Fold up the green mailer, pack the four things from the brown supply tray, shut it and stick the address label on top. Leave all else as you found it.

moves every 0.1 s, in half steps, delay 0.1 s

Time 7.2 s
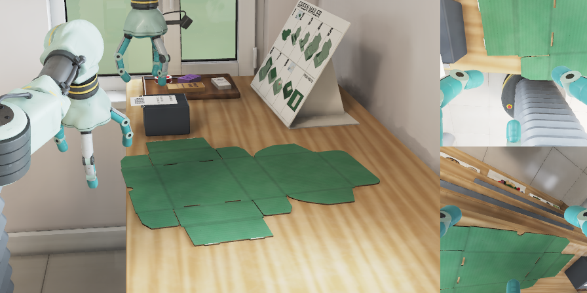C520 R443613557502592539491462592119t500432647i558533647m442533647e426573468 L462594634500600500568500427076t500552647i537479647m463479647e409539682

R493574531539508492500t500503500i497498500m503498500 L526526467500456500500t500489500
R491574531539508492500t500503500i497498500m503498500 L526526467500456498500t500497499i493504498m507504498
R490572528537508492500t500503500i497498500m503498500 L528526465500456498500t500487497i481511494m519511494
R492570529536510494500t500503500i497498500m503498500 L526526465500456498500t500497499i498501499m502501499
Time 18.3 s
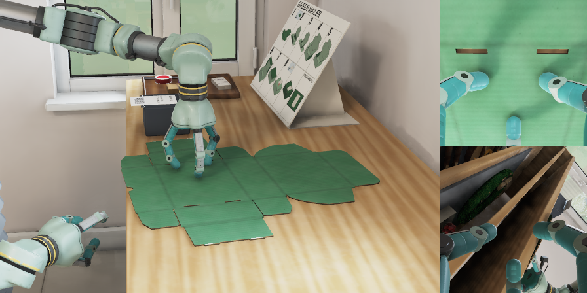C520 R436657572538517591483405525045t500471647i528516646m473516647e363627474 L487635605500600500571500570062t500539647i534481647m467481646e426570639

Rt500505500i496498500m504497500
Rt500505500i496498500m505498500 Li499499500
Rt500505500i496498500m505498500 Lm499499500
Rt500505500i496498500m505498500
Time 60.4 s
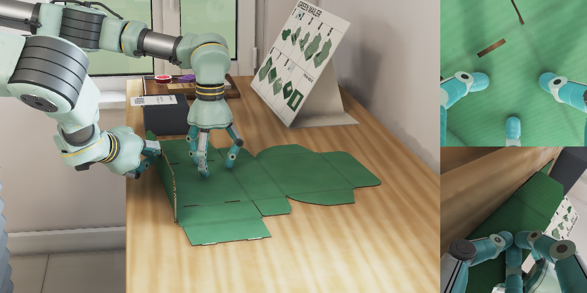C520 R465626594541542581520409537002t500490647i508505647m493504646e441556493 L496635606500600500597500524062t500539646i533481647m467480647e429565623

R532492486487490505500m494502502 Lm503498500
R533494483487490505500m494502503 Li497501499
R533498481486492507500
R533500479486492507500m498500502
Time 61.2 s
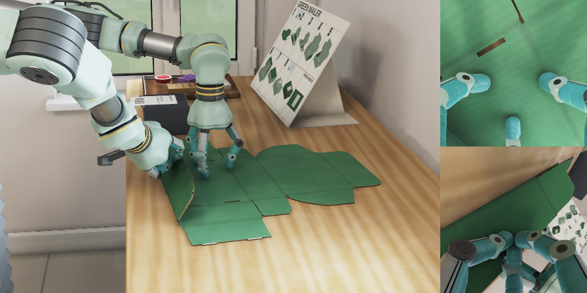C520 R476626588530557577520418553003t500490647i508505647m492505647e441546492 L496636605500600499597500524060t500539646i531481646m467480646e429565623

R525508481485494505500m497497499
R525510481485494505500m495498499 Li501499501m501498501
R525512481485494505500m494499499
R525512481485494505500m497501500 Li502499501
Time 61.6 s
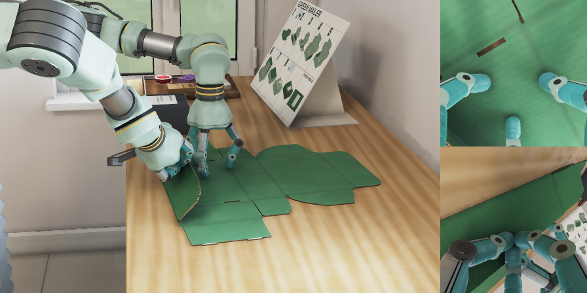C520 R480627584525564573520423560002t500492646i508505647m492504646e441544493 L496636605500600500597500524060t500539646i531481646m467480646e429565623

R525512481485496505500m498501501e503510507
R522512482487496503500m498501503e502516502 Li503498501m501498501
R519512488m498498503 Li504498501
R512510490494500501500m497495503 Li505497501m500497501
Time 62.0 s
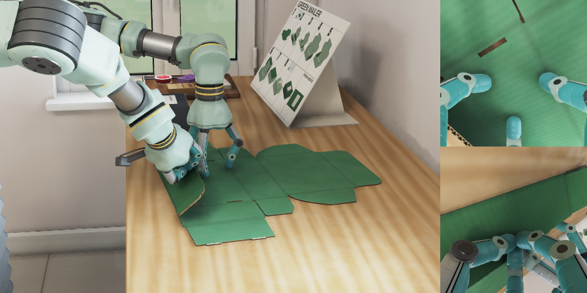C520 R483628581520570568520429567001t500495644i508506647m493507646e442544494 L496636605500600500597500524059t500539646i531482646m467481646e429565623

Rm494492503
Rm491489502 Li506496501
Lm500496501
Li506496501
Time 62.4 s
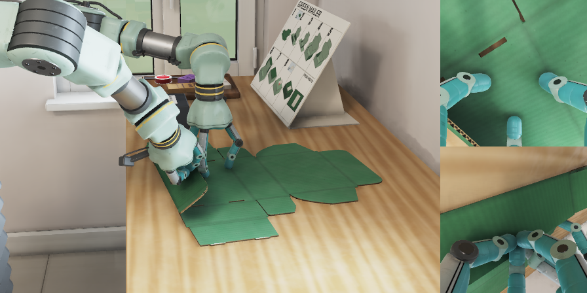C520 R484628581520571567520430569001t500495645i509506647m495507647e442544494 L496636605500600500597500524060t500539646i532482646m467482646e429565622

Li506496502m500495501
R501506494502502500500
R496500491504504499500
R487494485511506496500 Li506496502m499494501
R477486483518508494500m497499499
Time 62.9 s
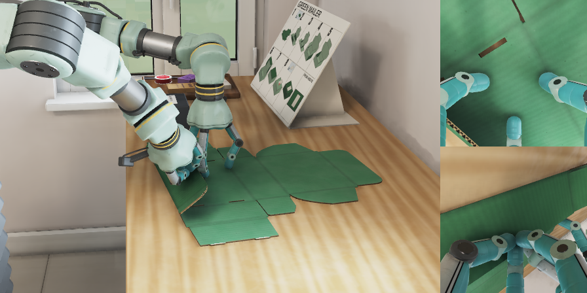C520 R484628580521570568521429567001t500493645i509506647m494505647e441544493 L496636605500600500597500524061t500539646i533481646m467481646e429565622

R467486481524510491500m495501499 Li507497501
R457486480529512490500m492504500
R451490481529512488500m492503499
R449494481529512488500m493502500 Li506498502m497496502
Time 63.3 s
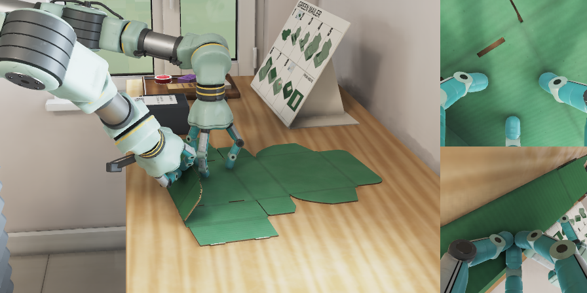C520 R479626576528559576521419556004t500491647i508505647m490506646e439546484 L497636605500600500597500524062t500539646i534480646m468480646e429564622

R451502483527512490500m496500501
R452510483525512489500m501497502
R451516483523510491500m508494500 Lm496495501
R445516480523510491500m508495500 Li507498501
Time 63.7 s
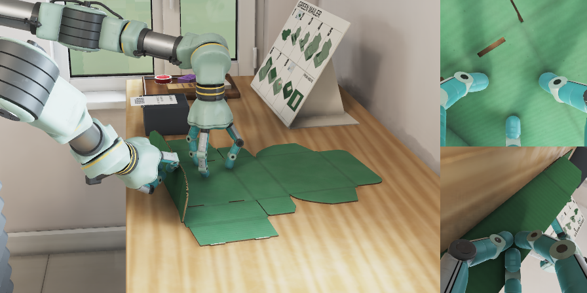C520 R472626573537545581519411541006t500491647i508505647m487506647e434554474 L496635605500600500597500524061t500539646i533480647m468481647e429564623

R437512472521510490500m507497499
R428508464521510490500m502501500 Lm496495501
R419506460519510490500m499502500 Lm495496501
R413506456519508490500 Li507499501
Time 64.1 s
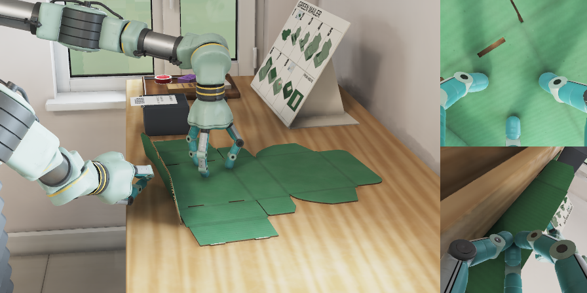C520 R462628568544533583516406530002t500490647i508505647m493504647e427565465 L496636605500600500597500524061t500539646i533480646m467480646e429564623

R415510457521508488500 Li507499502
R424516457521508488500 Lm495495502
R440530454523510487500 Li508499502
R459544452524512483500 Lm495495502
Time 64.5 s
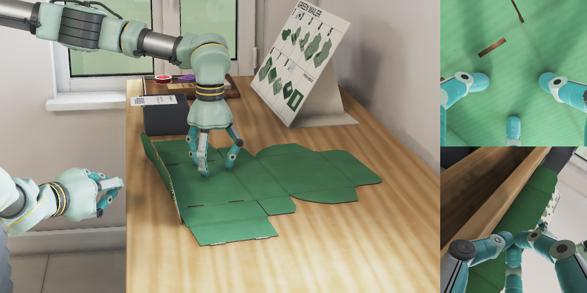C520 R448630560550521584511402518003t500491647i508505647m492505647e416575456 L496635605500600500597500524061t500539646i533480647m467481646e429565623

R472558451527512481500e453574498
R475566447529512482500e461574510 Lm494495501
R480566451529512482500
R488562454527512479500
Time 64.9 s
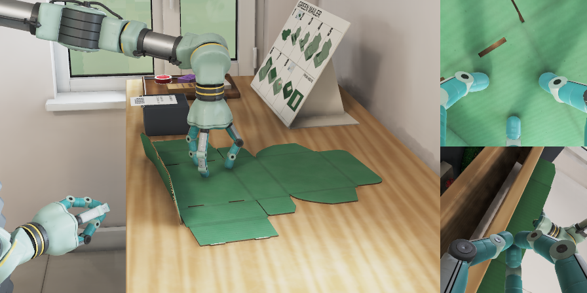C520 R444640551557503582502400502003t500491647i508505647m492505647e407587454 L496635605500600500597500524061t500539646i533481647m467481647e429565623

R502554464527512479500
R516548473525512479500
R523544478525512479500 Li508498501
R526542483525512479500
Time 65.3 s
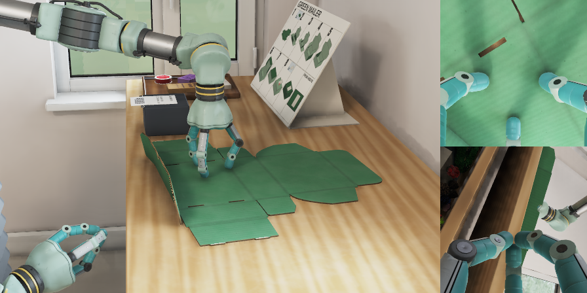C520 R445648545562484577490401487003t500491647i508505647m492505647e401599459 L496635605500600500597500524062t500539646i533481647m466480646e429565623

R524536485523512480500 Li509498501m495496502
R519526488518510485500
R512516492512506490500
hold
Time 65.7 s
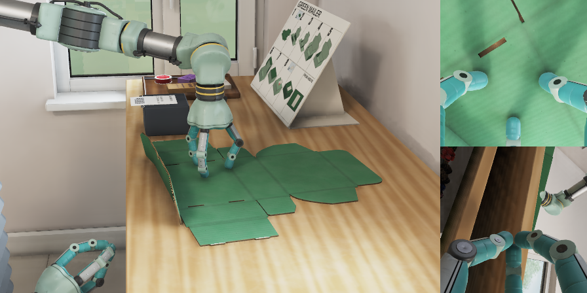C520 R449654542563468570478405476003t500491647i508505647m492505647e398611469 L496635605500600500597500524064t500539646i536480647m466480647e429565623

Li506499501
Li505499501
hold
Li504499501m495497501
L493508505
L491500502i503499501
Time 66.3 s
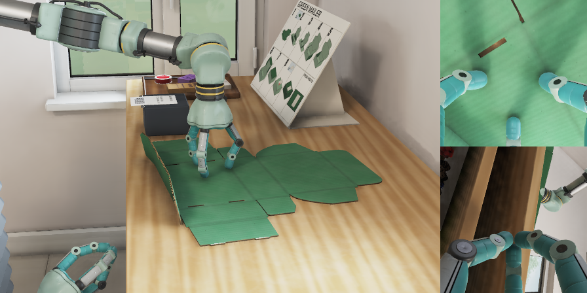C520 R449655542563465569477406474003t500491647i508505647m492505647e398613472 L496635605500600500597500524064t500539646i536480647m466480647e429565623

L490488500500498500500
L489470494i502499501
L486452489500496500500i499499501
L482440482500496498500i496501499m503502499
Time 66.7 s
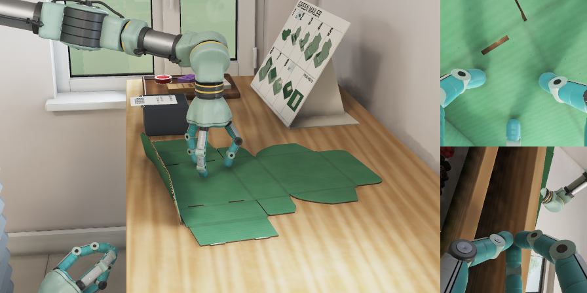C520 R450655542563466569477406474003t500491647i508505647m492505647e398613472 L496633605499600500597501524069t500539646i538480648m462478648e429564626

L471438475m504503499
L460438467500498500500i497501499m504503499
L451440461
L446440457
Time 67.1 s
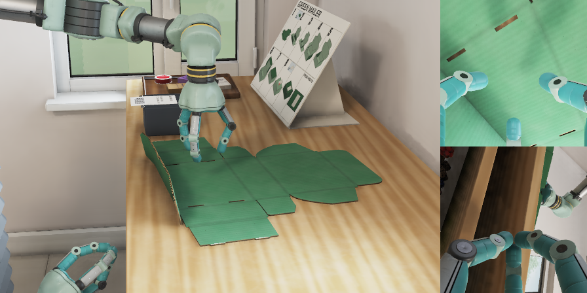C520 R449655542563466569477406474003t500491647i508505647m492505647e398613471 L491624600500600500597500526063t500539646i535480647m465480647e429560633

L442448455
L441460452
L437474451
L433482452
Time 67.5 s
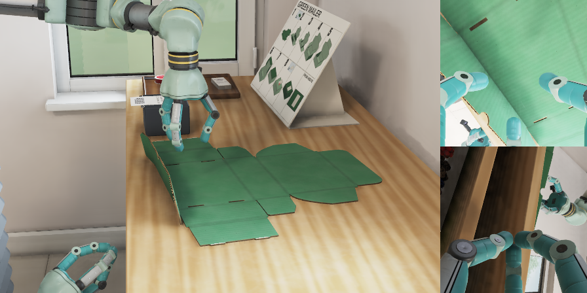C520 R449655542563466569477406474003t500491647i508505647m492505647e398613471 L482616592500600500596500526063t500539646i534480647m466480647e429556638

L433490459
L442504465
L454520476
L471534483
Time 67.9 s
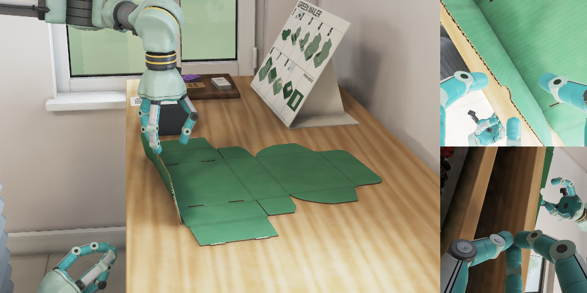C520 R449655542563466569477406474003t500491647i508505647m492505647e398613472 L472615585500600500596500526063t500539646i534480647m466480647e428557640

L485544493
L496546499e494540490
L502546502
L503540503
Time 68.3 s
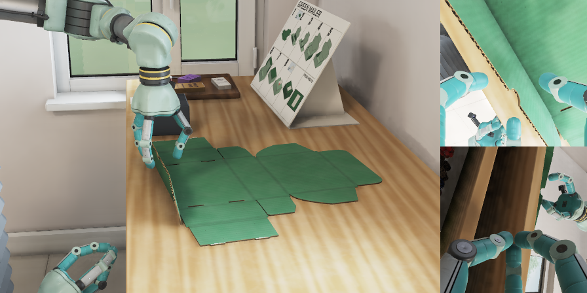C520 R449655542563466569477406474003t500491647i508505647m492505647e398613472 L470622584499600500596500526063t500539646i534480647m466480647e428562640

L505540503
L505540503
R498496500 L507538506
L505534505
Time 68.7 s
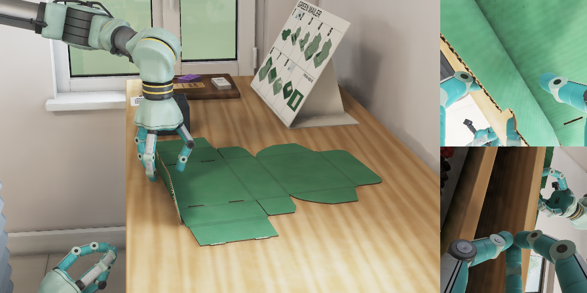C520 R449655542563466569477406474003t500491647i508505647m492505647e398613472 L471629584499600500596501526063t500539646i534480647m466480647e427567638

L503526503
hold
hold
hold
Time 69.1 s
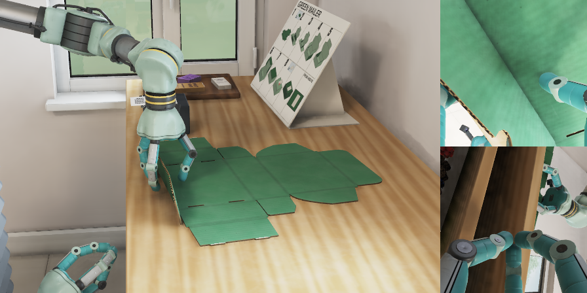C520 R449655542563466569477406474003t500491647i508505647m492505647e398612472 L472634584499600500597501526063t500539646i534480647m466480647e426570637

hold
hold
hold
L495498503
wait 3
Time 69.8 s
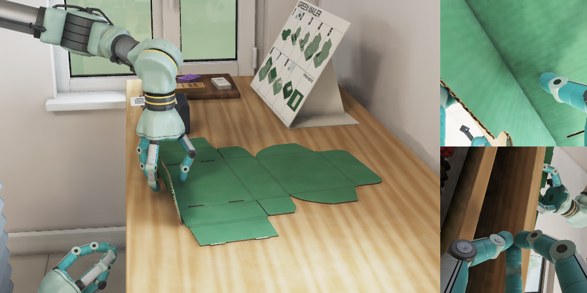C520 R449655542563466569477406474003t500491647i508505647m492505647e398612472 L472634584500600500596500526063t500539646i534480647m466480647e426570638

Lt500499500i498501500m502501500
Lt500495500i495503500m504502500
Lm504502500
L498496502t500495500i495503500m504502500
Lt500495500i495503500m504502500
Lt500496500i495503500m504502500
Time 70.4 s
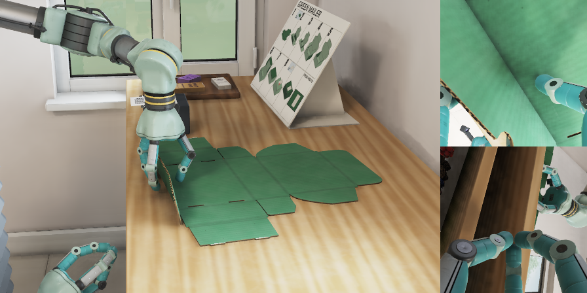C520 R449655542563466569477406474003t500491647i508505647m492505647e398612472 L472634584499600500596500526053t500534646i529483647m470482647e426570638

Lt500496500i495503500m504502500
Lt500496500i495503500m504503500
Lt500496500i495503500m504503500
Lt500496500i495503500m504503500
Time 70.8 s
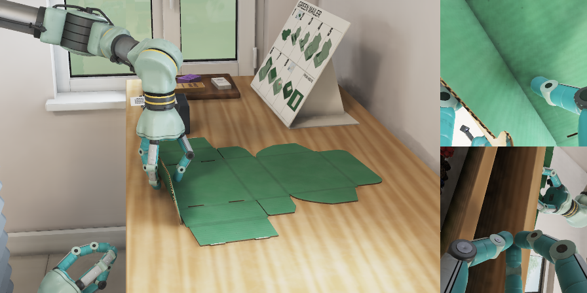C520 R449655542563466569477406474003t500491647i508505647m492505647e398612472 L472634584499600500597500526041t500529646i524486647m474485647e426570638

Lt500496500i495503500m504502500
Lt500496500i495503500m504502500
Lt500496500i495503500m504502500
Lt500496500i495503500m504502500
